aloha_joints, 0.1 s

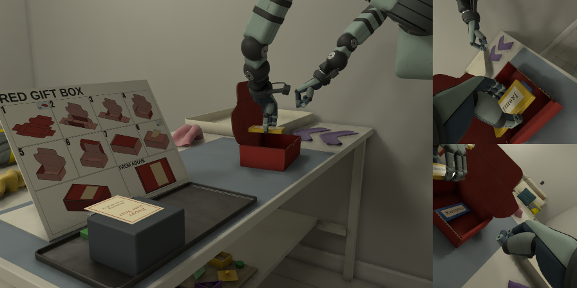R joints 122 50 25 123 11 21 -50, 463 -194 922, -2 17 -98, 96 28 3, 0, tips 29 55 86, 17 35 53, 4 34 54, -8 32 49. L joints 119 -4 -2 101 -39 -7 -68, 463 60 900, -1 0 -100, -18 98 0, 47, tips 13 -8 104, 18 -68 105, 3 -68 105, -10 -67 102. Torso joints 785. Base. Camera -48 1101 1123, 54 -81 -23, -83 -56 1
[2.077, -0.066, -0.028, 1.754, -0.686, -0.118, -1.182, 0.58, 0.013, -0.008, 0.104, 0.018, -0.068, 0.105, 0.003, -0.068, 0.105, -0.010, -0.067, 0.102, 2.137, 0.865, 0.440, 2.145, 0.192, 0.371, -0.875, 0.00, 0.029, 0.055, 0.086, 0.017, 0.035, 0.053, 0.004, 0.034, 0.054, -0.008, 0.032, 0.049, 0.785, 0.000, 0.000, 0.000]

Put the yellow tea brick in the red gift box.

[2.028, -0.156, 0.061, 1.642, -0.617, -0.101, -1.065, 0.40, 0.012, -0.027, 0.102, 0.017, -0.058, 0.104, 0.003, -0.061, 0.104, -0.010, -0.065, 0.102, 2.137, 0.866, 0.440, 2.145, 0.192, 0.371, -0.876, 0.00, 0.029, 0.055, 0.086, 0.017, 0.035, 0.054, 0.004, 0.034, 0.054, -0.008, 0.032, 0.049, 0.785, 0.000, 0.000, 0.000]
